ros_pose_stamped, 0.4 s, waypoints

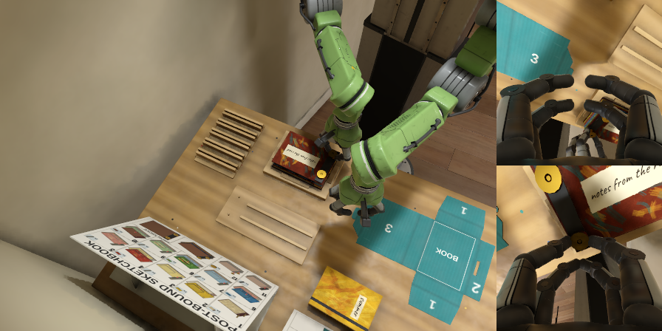R 280 32 66, 0 0 -100, -21 -98 0, 17, tips 19 -15 145, 18 18 146, -18 5 146, -18 -4 146. L 416 166 118, 0 0 -100, 61 -79 0, 12, tips 18 14 131, 18 -14 131, -18 -14 131, -18 14 131. Base. Camera 779 252 1014, -28 -36 -89, -66 75 -9
right_pose: {position: {x: 0.2798, y: 0.0317, z: 0.0657}, orientation: {x: 0.995, y: -0.104, z: -0.002, w: 0.001}}
right_gripper: {position: 0.0171}
right_thumb: {thumb_x: 0.0186, thumb_y: -0.0154, thumb_z: 0.1455}
right_index: {index_x: 0.0184, index_y: 0.0178, index_z: 0.1458}
right_middle: {middle_x: -0.0184, middle_y: 0.0052, middle_z: 0.1458}
right_ring: {ring_x: -0.0184, ring_y: -0.0044, ring_z: 0.1460}
left_pose: {position: {x: 0.4163, y: 0.1657, z: 0.1178}, orientation: {x: -0.946, y: -0.323, z: -0.001, w: 0.002}}
left_gripper: {position: 0.0121}
left_thumb: {thumb_x: 0.0184, thumb_y: 0.0139, thumb_z: 0.1307}
left_index: {index_x: 0.0184, index_y: -0.0142, index_z: 0.1308}
left_middle: {middle_x: -0.0184, middle_y: -0.0140, middle_z: 0.1308}
left_ring: {ring_x: -0.0184, ring_y: 0.0143, ring_z: 0.1307}
base: {forward: 0.0000, left: 0.0000, turn_left: 0.000}

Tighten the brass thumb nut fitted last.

right_pose: {position: {x: 0.2798, y: 0.0328, z: 0.0658}, orientation: {x: 0.988, y: -0.157, z: 0.001, w: 0.004}}
right_gripper: {position: 0.0020}
right_thumb: {thumb_x: 0.0196, thumb_y: 0.0048, thumb_z: 0.1354}
right_index: {index_x: 0.0134, index_y: -0.0122, index_z: 0.1308}
right_middle: {middle_x: -0.0184, middle_y: -0.0244, middle_z: 0.1271}
right_ring: {ring_x: -0.0184, ring_y: 0.0256, ring_z: 0.1264}
left_pose: {position: {x: 0.4162, y: 0.1656, z: 0.1178}, orientation: {x: -0.946, y: -0.323, z: -0.001, w: 0.002}}
left_gripper: {position: 0.0118}
left_thumb: {thumb_x: 0.0184, thumb_y: 0.0141, thumb_z: 0.1307}
left_index: {index_x: 0.0184, index_y: -0.0146, index_z: 0.1310}
left_middle: {middle_x: -0.0184, middle_y: -0.0143, middle_z: 0.1307}
left_ring: {ring_x: -0.0184, ring_y: 0.0142, ring_z: 0.1308}
